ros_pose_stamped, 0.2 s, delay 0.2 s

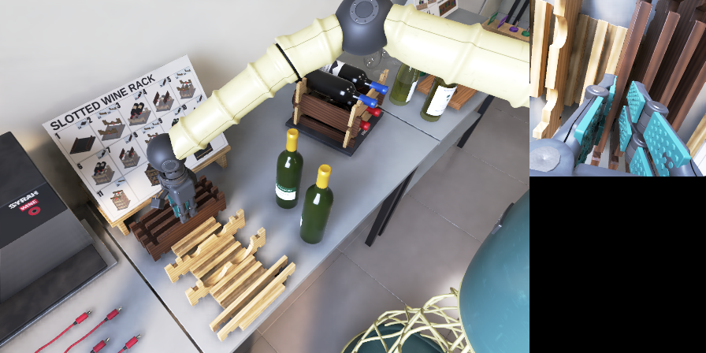R 792 256 920, 0 0 -100, 100 -5 0, 16. Base. Camera 276 491 1708, 43 -46 -77, -73 -68 0
pose: {position: {x: 0.7916, y: 0.2557, z: 0.9200}, orientation: {x: -0.723, y: -0.691, z: -0.001, w: 0.000}}
gripper: {position: 0.0162}
base: {forward: 0.0000, left: 0.0000, turn_left: 0.000}

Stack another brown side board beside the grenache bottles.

pose: {position: {x: 0.7915, y: 0.2558, z: 0.8890}, orientation: {x: -0.723, y: -0.691, z: -0.001, w: 0.000}}
